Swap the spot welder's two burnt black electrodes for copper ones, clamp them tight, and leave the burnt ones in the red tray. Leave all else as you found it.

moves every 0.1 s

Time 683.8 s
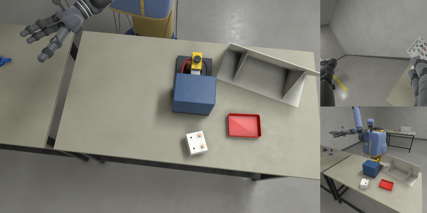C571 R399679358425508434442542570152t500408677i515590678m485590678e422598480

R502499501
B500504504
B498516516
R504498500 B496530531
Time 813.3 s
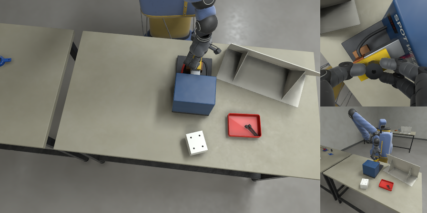C571 R540760391500600500431500427024t500475658i515520659m485521659e445620422

R501498501500548500500t500508497i500494498m500493498e493510489
R501499501500548499500
R501499501500549499500e493510488
R500499501500549500500
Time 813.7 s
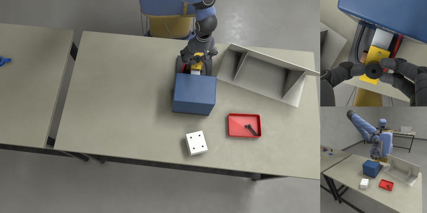C571 R540760391500600500400500492023t500475658i515520660m485521660e442624417

R500499501500548500500
R500499501500548500500e493512489
R500499501500548500500
R501499502500548500500e495511490
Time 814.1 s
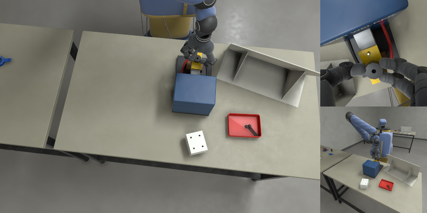C571 R540760391500600500420500560023t500475659i515520660m485521660e440629412

R501499502500549500500
R501499502500549500500e495510491
R501499502500548500500
R501499502499548500500
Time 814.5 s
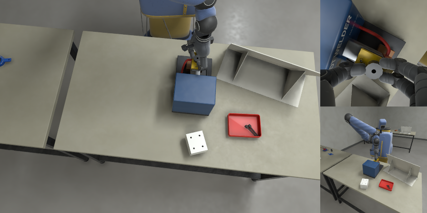C571 R540760391500600500480500598023t500475659i515520660m485521660e438633409

R501499502499548500500e495510491
R501499502500548499500
R501499502500549500500e496510491
R501499501500549500500
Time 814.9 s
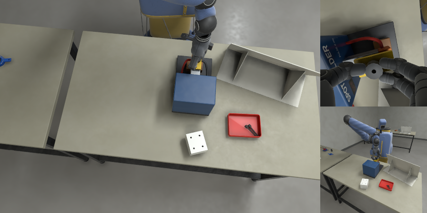C571 R540760391500600500551500586023t500475659i515520660m485521660e436637405

R502499502500548500500e498509492
R501499502500548500500
R501499501500548500500e497510492
R501499501500548499500
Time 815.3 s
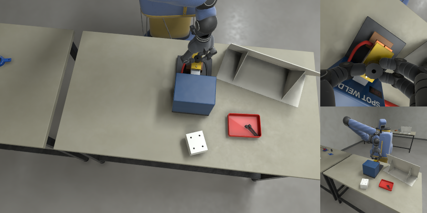C571 R540760391500600500595500531023t500475659i515520660m485521660e435641402

R501499501499548500500e497510493
R501499501500549500500
R502499501500549500500e498510493
R501499501500548499500
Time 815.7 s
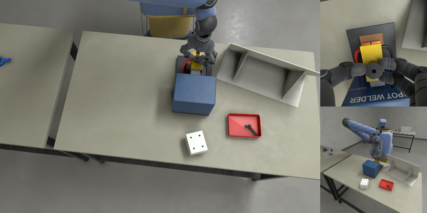C571 R540760391500600500592500460023t500475659i515520660m485521660e434646399

R501499501500548500500e498509493
R501499501500548500500i500495498
R501499501500534500500t500503499i500498499m500497499
R501499501t500499500i500501500m500501500
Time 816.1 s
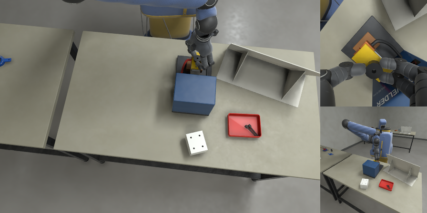C571 R540760391500600500555500417024t500475659i515520660m485521660e434649396

R501499501500488500500t500498500i500502500m500502500e500497502
R501499501500466500500t500497500i500503500m500503500
R501499501500455500500t500496500i500504500m500504500e500492506
R500499501500452501500
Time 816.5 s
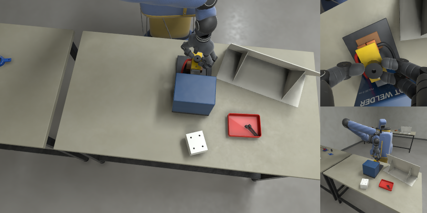C571 R540760391500600500589500454031t500471659i515524660m485525660e434647398

R501499502500451501500t500499500i500503500m500503500
R501499501500451500500i500502500e500493506
R500499500500452500500t500501500i500502500
R500498501499452500500e501491508
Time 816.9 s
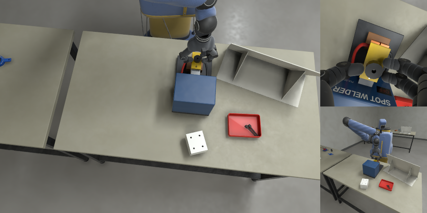C571 R540760391500600500597500525034t500470659i515527660m485527660e434643400

R501499501499452501500t500501500
R501498501500452501500
R501499501500452501500e501492506
R501499500500451500500
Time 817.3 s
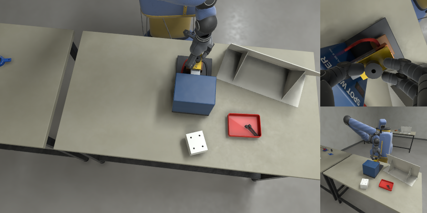C571 R540760391500600500556500583033t500471659i515527660m485527660e436639404

R501499501500452500500e502491508
R501499501500452501500
R501499501500452501500
R502498501500452500500e502491508
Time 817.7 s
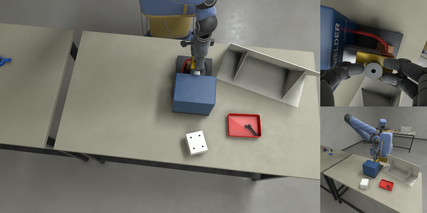C571 R540760391500600500487500599033t500471659i515527660m485527660e437635407

R501498500500452500500
R501499501499451500500
R501499501499452500500e504491508
R501499501500452501500
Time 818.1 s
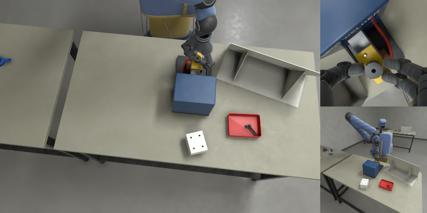C571 R540760391500600500424500565033t500471659i515527660m485527660e439630411

R501498501500452501500e505491509
R502499501500452500500
R501499501500452500500e504491509
R501499501500452500500
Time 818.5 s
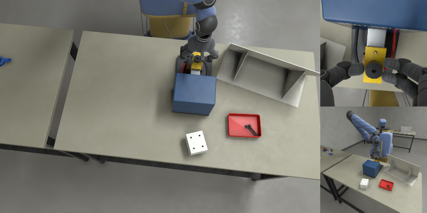C571 R540760391500600500400500499033t500471659i515527660m485527660e442626415

R501498501500451501500
R501499501500451501500e506491510
R501499501500452500500
R501499502500452500500
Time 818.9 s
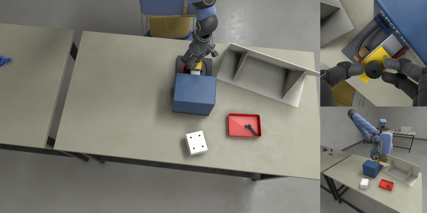C571 R540760391500600500427500432033t500471659i515527660m485527660e444622420

R501499502500452500500e506491511
R501499501499452500500t500503500i500497500m500497500
R501498501499452500500t500505500i500495500m500495500
R501498501500452501500i500495500m500495500e508491510
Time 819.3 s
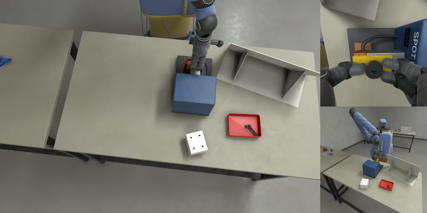C571 R540760391500600500490500400028t500474659i515524660m485524660e447618425

R501499501500463501500t500499500i500495500m500495500
R501499501500482500500i500495500m500499500
Ri500495500
R500499501500500500500t500502499i500499499m500498499
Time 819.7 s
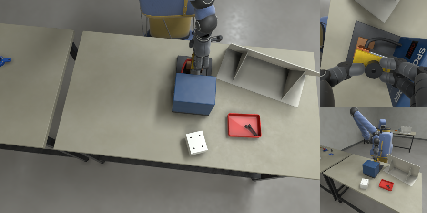C571 R540760391500600500515500401026t500472659i515520661m485522661e449616427

Rt500506498i500498498m500495498
R501499502500511500500t500507497i500497497
R501499501500530500500t500505498i500496498
R501499501500544500500m500495498e494508489
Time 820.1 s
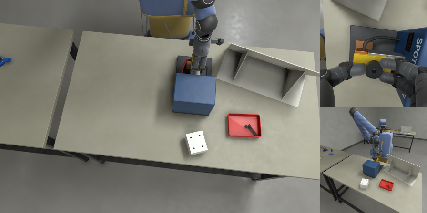C571 R540760391500600500486500401024t500475658i515521660m485521660e448617425

R501499501500548500500t500505497
R501499501500549500500t500506497i500495498m500494497
R501499501500549499500e491511488
R501498501499548499500t500508497i500493497m500492497
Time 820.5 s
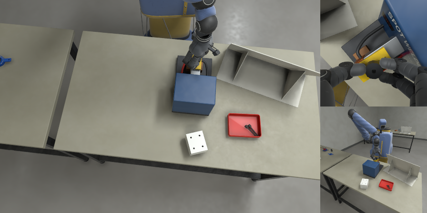C571 R540760391500600500423500436023t500475658i515520660m485521660e445621420

R501498501499548500500
R501499501500548500500e494511488
R501499501500548499500
R500498501500549499500e493510489
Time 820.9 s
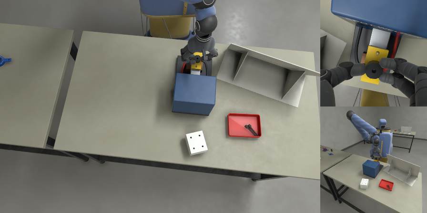C571 R540760391500600500400500503023t500475658i515520660m485521660e442625416

R500499501500549500500
R501499502500548500500
R501499502500548500500e494511490
R501499501500548500500
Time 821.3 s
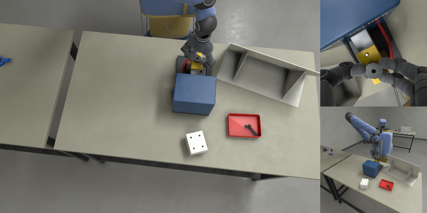C571 R540760391500600500427500568023t500475659i515520660m485520660e439630411

R501499502500548500500e496510491
R501499502500548500500
R501499502500548500500e495511491
R501499502500549500500
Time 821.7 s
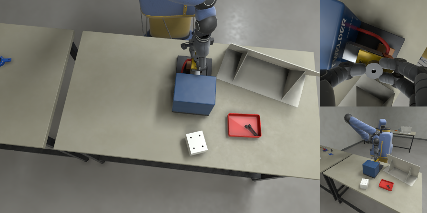C571 R540760391500600500491500600023t500475659i515520660m485520660e437634408

R501499502499549500500e496510491
R501499501499548500500
R501499502500548500500e496510491
R501499502500548499500
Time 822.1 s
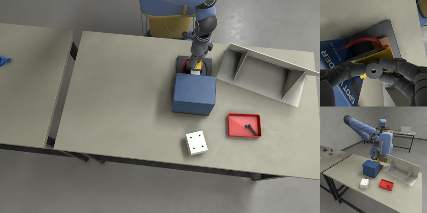C571 R540760391500600500559500580023t500475659i515520659m485520660e436638404

R501499501500548499500e496510492
R501499501500548500500
R501499502500549500500e498510492
R501499501500549500500
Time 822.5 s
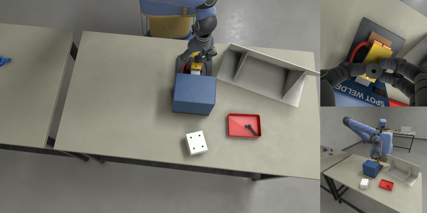C571 R540760391500600500598500520023t500475659i515520659m485521660e435642401

R501499501500548500500e497511492
R501499501500548499500
R501499501500548499500e497510493
R501499501500549500500i500495498
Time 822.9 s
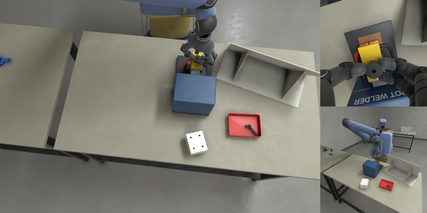C571 R540760391500600500587500451023t500475659i515520660m485521660e434646398

R501499501500549500500e499509494
R501499501500541499500t500505498i500496499m500495498
R501499501500522500500t500501500i500499500m500499500
R501499501500499500500t500499500i500501500m500501500
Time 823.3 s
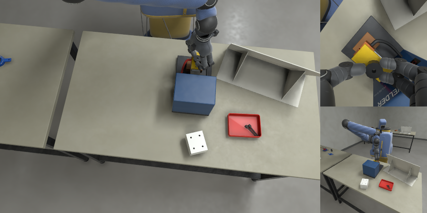C571 R540760391500600500556500417024t500474659i515520660m485521661e434649396

R501499501500474500500t500497500i500502500m500502500e500496503
R500499501500457500500t500496500i500504500m500504500
R501499502500452501500t500496500i500504500m500504500e501492506
R501499501500451501500i500503499m500504499
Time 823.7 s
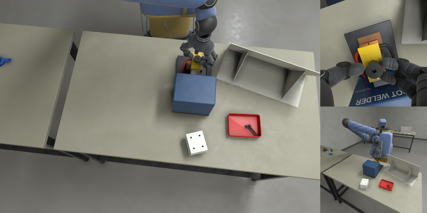C571 R540761392500600500593500464032t500470659i515525660m485525661e434646398

R501499501500451501500t500500499i500503500e501491506
R500498501500452500500t500501500i500502500m500502500
R501498501500452500500e500492507
R501499501500452500500t500501500
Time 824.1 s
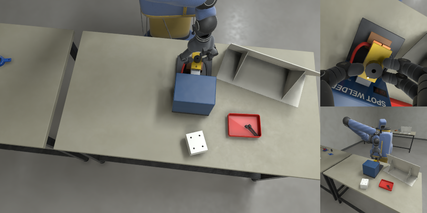C571 R540760391500600500594500535034t500470659i515527660m485527660e435642401

R501499501499452501500e502491507
R500499500499452501500
R501499501500452501500e502491507
R501499501500452500500
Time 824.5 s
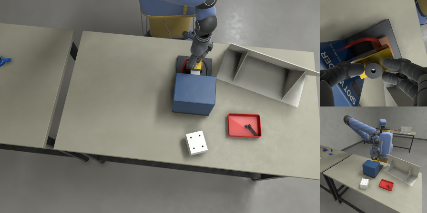C571 R540760391500600500547500588034t500471658i515527660m485527660e436638404

R501498500500452500500e502491507
R501499501500451501500
R501499501500451501500e504491507
R502499501500452500500
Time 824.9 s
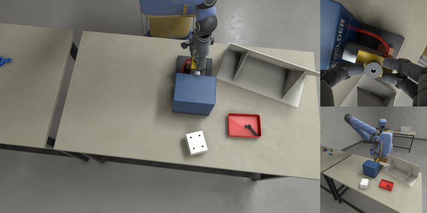C571 R540760391500600500476500597034t500471658i515527660m485527660e438634408

R501499500500452500500e502491508
R501499501500452500500
R501498501499452500500
R501499501499452501500e504491509
